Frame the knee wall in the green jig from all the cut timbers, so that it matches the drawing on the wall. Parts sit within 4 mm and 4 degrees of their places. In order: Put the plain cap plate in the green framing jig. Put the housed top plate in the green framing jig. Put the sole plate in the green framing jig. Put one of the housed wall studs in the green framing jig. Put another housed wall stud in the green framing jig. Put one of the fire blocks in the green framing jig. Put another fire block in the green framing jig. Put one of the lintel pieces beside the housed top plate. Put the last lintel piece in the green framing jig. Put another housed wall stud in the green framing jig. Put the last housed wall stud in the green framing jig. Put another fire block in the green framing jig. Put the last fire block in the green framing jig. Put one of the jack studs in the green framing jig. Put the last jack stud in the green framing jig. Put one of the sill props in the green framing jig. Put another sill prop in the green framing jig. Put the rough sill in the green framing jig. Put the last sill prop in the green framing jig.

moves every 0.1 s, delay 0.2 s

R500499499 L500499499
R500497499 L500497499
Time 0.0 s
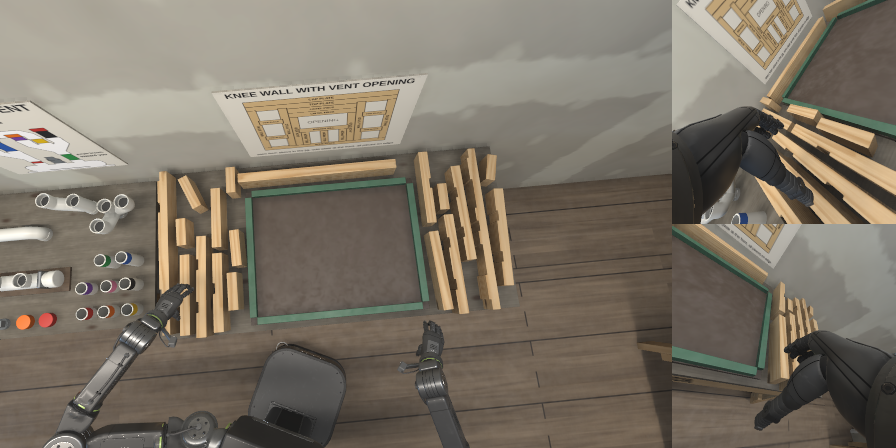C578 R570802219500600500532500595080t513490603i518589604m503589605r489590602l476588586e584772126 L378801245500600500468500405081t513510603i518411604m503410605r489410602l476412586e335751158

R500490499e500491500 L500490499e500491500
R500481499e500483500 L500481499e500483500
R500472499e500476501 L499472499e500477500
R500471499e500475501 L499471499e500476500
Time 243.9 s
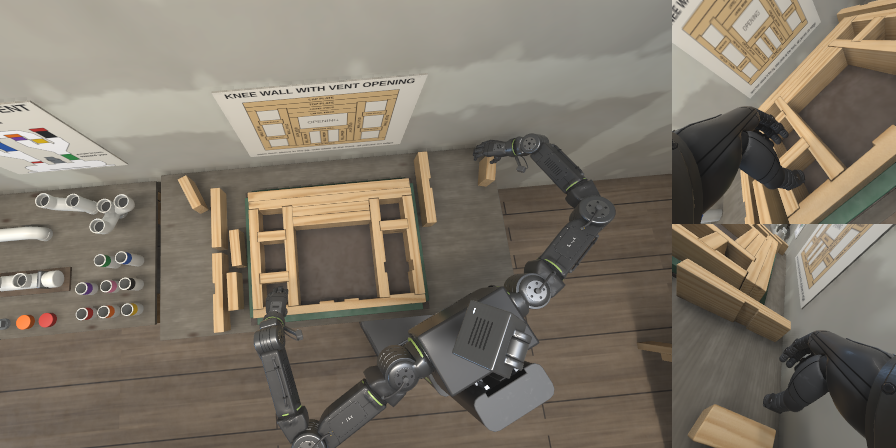C578 R647829380499600500403499523048t512509605i518570605m504570605r489570602l477572591e690763310 L459805246501600500501500400048t513491604i518430605m503431605r490430602l477428592e485768154

R515530498500496499500
R506527499
R503521498
R501512498
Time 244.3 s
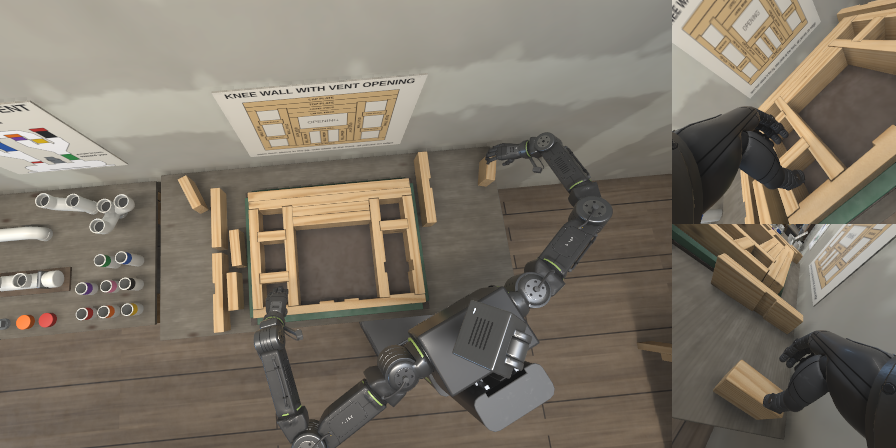C578 R656836379499600500401499515048t512509605i518570605m504570605r489570602l477572591e688765311 L459805246501600500501500400048t513491604i518430605m503431605r490430602l477428592e485768154

hold
hold
hold
hold
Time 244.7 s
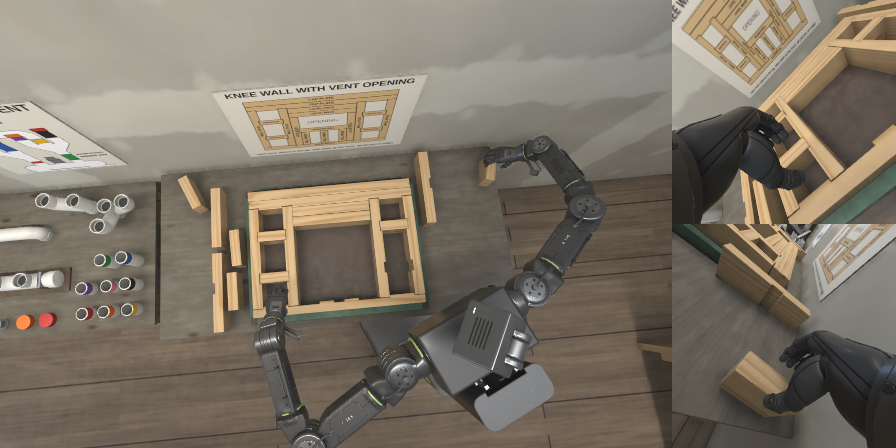C578 R657842379500600500401500515048t512509605i518570605m504570605r489570602l477572591e687767312 L459805246501600500501500400048t513491604i518430605m503431605r490430602l477428592e485768154

hold
hold
R499499499
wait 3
R500502500
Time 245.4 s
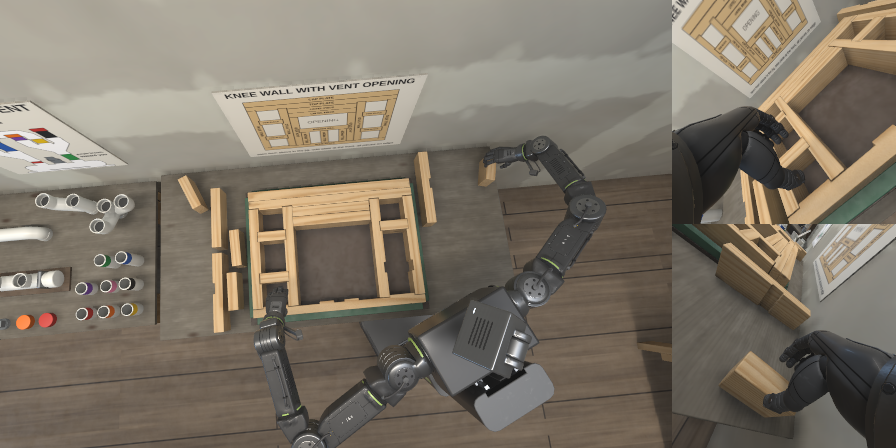C578 R656841379500600500401500515048t512509605i518570605m504570605r489570602l477572591e687767312 L459805246501600500501500400048t513491604i518430605m503431605r490430602l477428592e485768154

R499505500
R500511501
R500516501
R500520500
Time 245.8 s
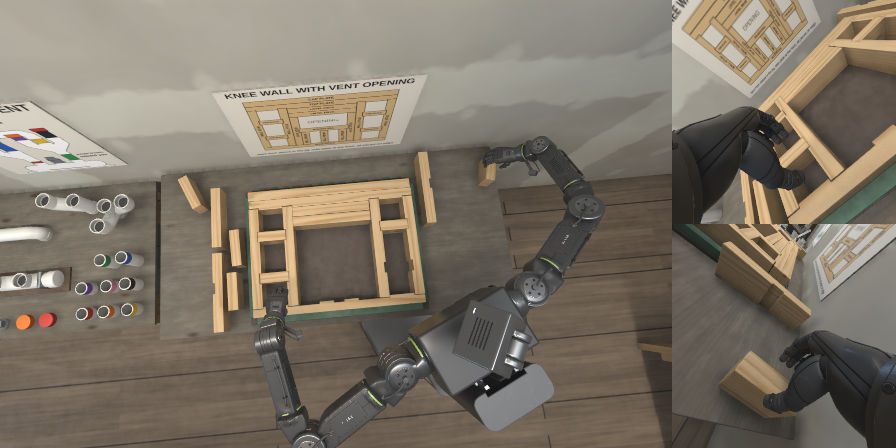C578 R656843379500600500401500515048t512509605i518570605m504570605r489570602l477572591e686768312 L459805246501600500501500400048t513491604i518430605m503431605r490430602l477428592e485768154

R500520500
R500516499
R500511499
R501506499
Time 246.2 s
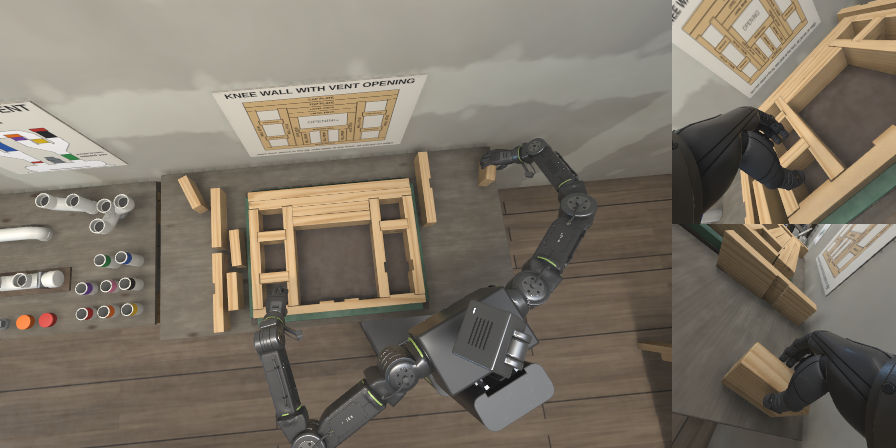C578 R656849380500600500401500515048t512509605i518570605m504570605r489570602l477572591e684771314 L459805246501600500501500400048t513491604i518430605m503431605r490430602l477428592e485768154

hold
hold
hold
Rt500502500i500497500m500497500r500497500l500496500
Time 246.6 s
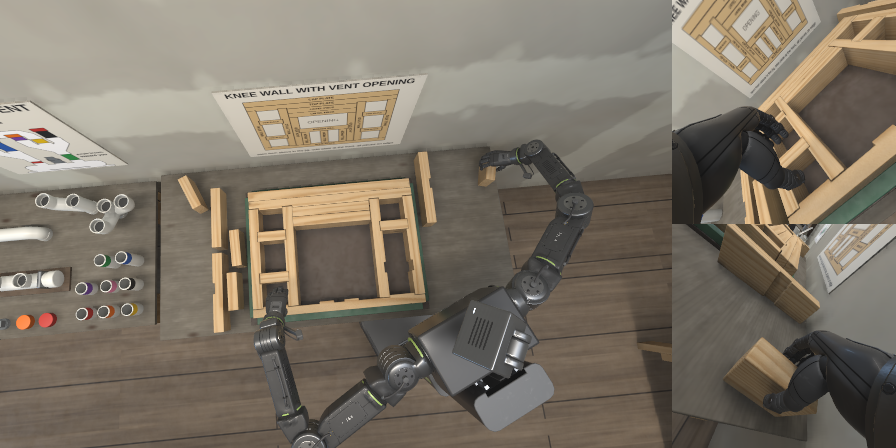C578 R656852380500600500401500515048t512509605i518570605m504569605r489570602l477571591e682772315 L459805246501600500501500400048t513491604i518430605m503431605r490430602l477428592e485769154

R500499499t500504500i500495500m500495500r500495500l500494500
Rt500504500i500495500r500495500l500494500e501504499
Rt500504500i500495500m500495500r500495500l500494500
Rt500504500i500495500m500495500r500495500l500494500
Rt500504500i500495500m500495500r500495500l500495500
Rt500500499i500497500m499500500r500495500l500495500
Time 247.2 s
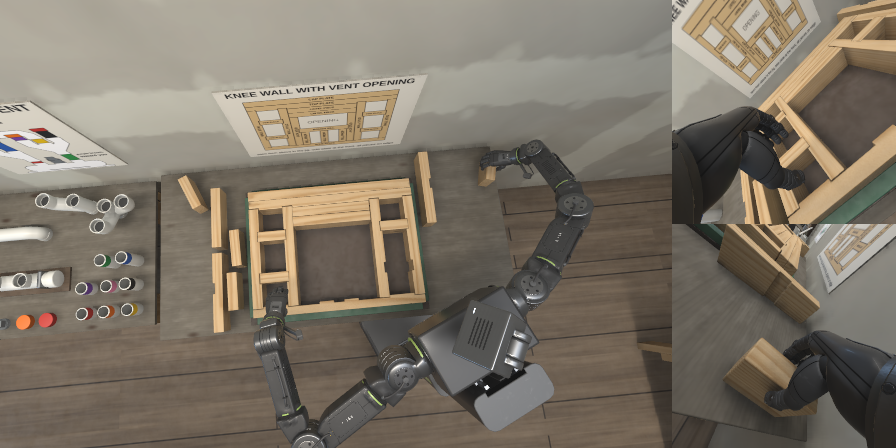C578 R656852380500600500401500515038t512513605i518564605m504564605r489565602l477564591e683773315 L459805246501600500501500400048t513491604i518430605m503431605r490430602l477428592e485768154

Rt501515497i500494499m500498499r500495500l500499500
Rt503530491i499487496m500494498r500497499l500499500
Rt504540485i499481494m500491497r501495499l500499500
Rt503537486m500491497r501494498
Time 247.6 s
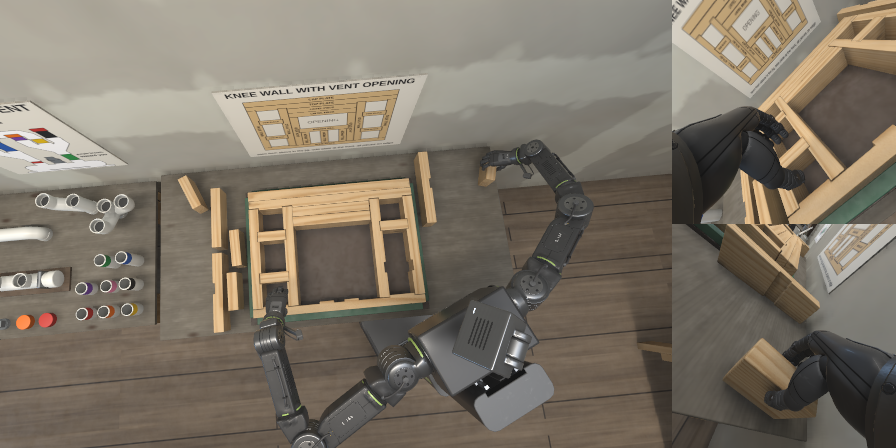C578 R656852380500600500401500515035t513514604i518561606m503561605r489560603l477559592e683773314 L459805246501600500501500400048t513491604i518430605m503431605r490430602l477428592e485768154

Rt502537485i500478493m500489497
R500498499l501498500
hold
Rt501537485r500495499
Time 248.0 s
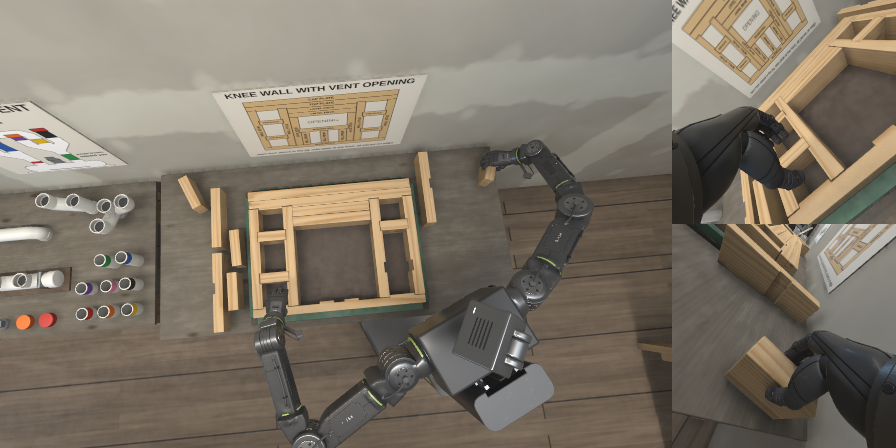C578 R656852380500600500401500515032t514517604i517561605m503561605r489560602l477559592e683773314 L459805246501600500501500400048t513491604i518430605m503431605r490430602l477428592e485768154

hold
R500498499500499500500
R500494499500498500500
R500488500500497500500
R500478500500496500500
R500468500500496500500
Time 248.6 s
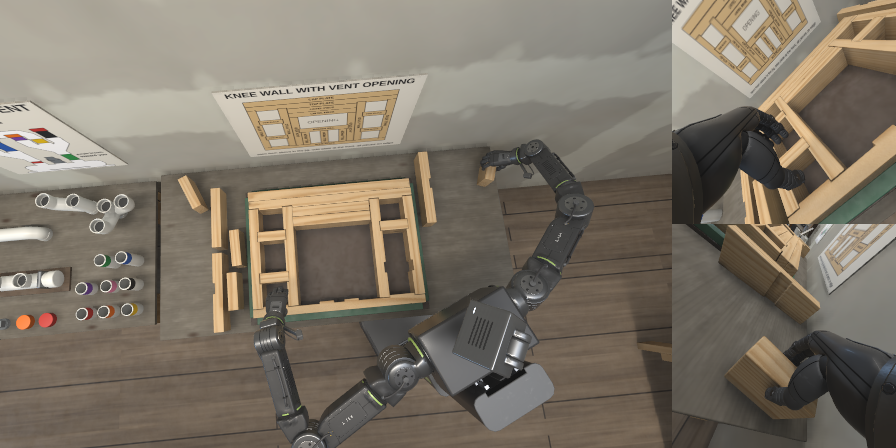C578 R656851380500600500401500513032t514516604i517561605m503561605r489560602l477559592e683773314 L459805246501600500501500400048t513491604i518430605m503431605r490430602l477428592e485768154

R501457500500497500500
R502449500t500537485
R502446499
R500448499
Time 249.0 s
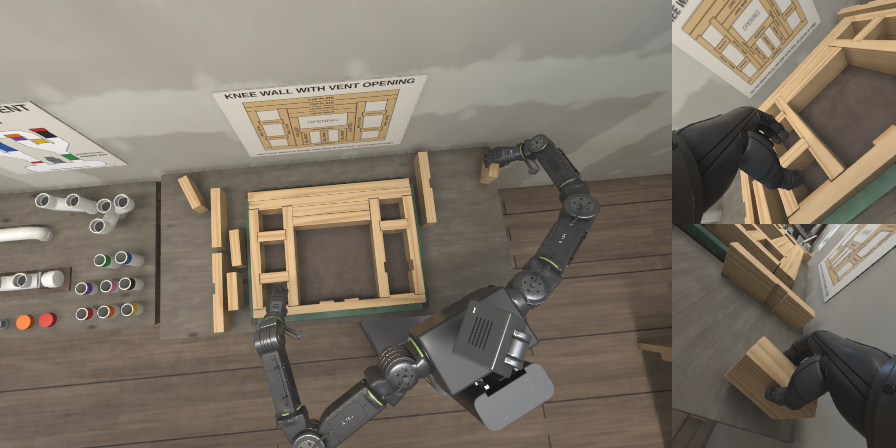C578 R656842380500600500400500509032t514516604i517561605m503561605r489560602l477559592e685769313 L459805246501600500501500400048t513491604i518430605m503431605r490430602l477428592e485768154

R500458498
R500470499
R500483499
Rt499537485m501489497
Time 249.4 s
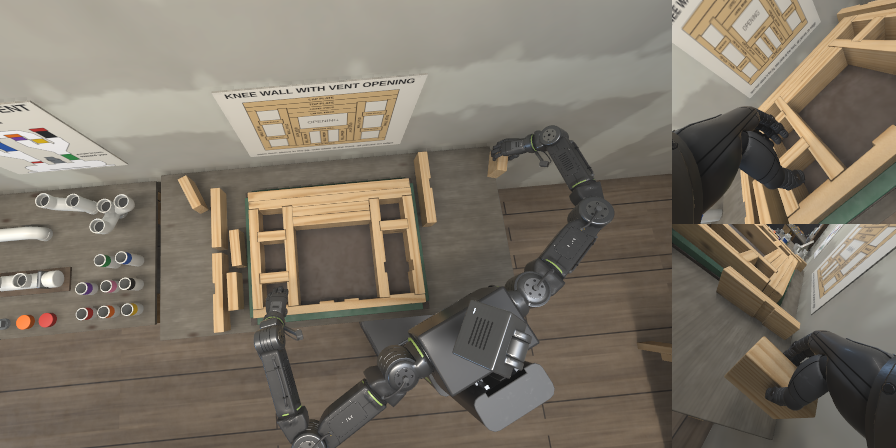C578 R656823380500600500400500509032t514516604i517561605m503561605r489560602l477559592e690764309 L459805246501600500501500400048t513491604i518430605m503431605r490430602l477428592e485768154

hold
hold
R495499494500497500500
R489498488500494501500
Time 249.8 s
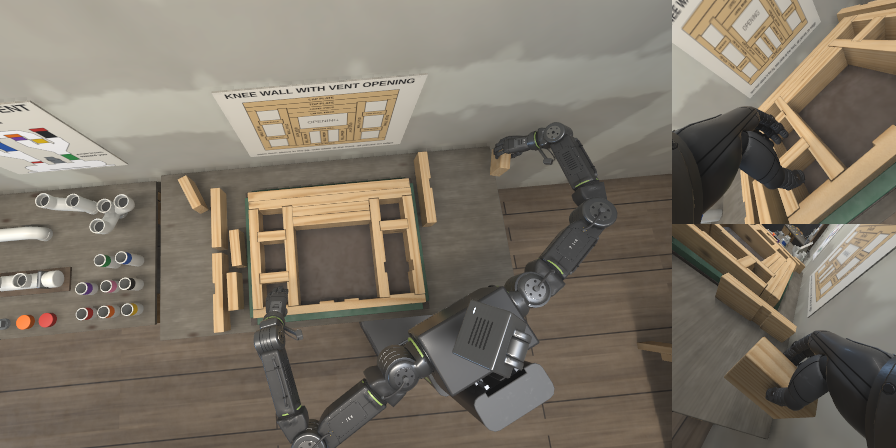C578 R656820380500600500400500509032t513516604i518561605m503561605r489560602l477559592e690764309 L459805246501600500501500400048t513491604i518430605m503431605r490430602l477428592e485768154

R479498478501489501500
R471499470501484502500
R464499463501480502500
R461499459500479503500
